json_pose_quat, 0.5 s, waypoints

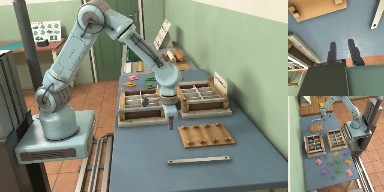R 528 -141 100, 0 0 -100, -2 -100 0, 28. Base. Camera 409 -1046 603, 3 92 -39, 100 -6 -7
{"arm": {"position": [0.528, -0.141, 0.100], "rotation": [0.002, -1.000, 0.010, 0.001], "gripper": 0.028}, "base": [0.000, 0.000, 0.000]}

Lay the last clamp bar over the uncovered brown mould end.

{"arm": {"position": [0.582, -0.241, 0.085], "rotation": [0.001, -1.000, 0.017, -0.001]}}
